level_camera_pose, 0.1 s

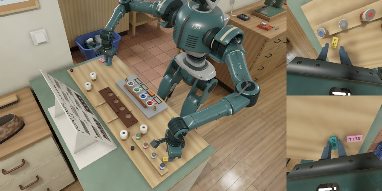R -196 848 1105, 0 100 0, -84 0 54, 19. L 158 807 413, 0 100 0, -8 0 100, 34. Base. Camera 873, 4 73 69, 100 -5 0
R451712526500600500416500554019 L539702353500600500492500600034 B500500500

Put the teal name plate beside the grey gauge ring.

R451710526500600500416500554007
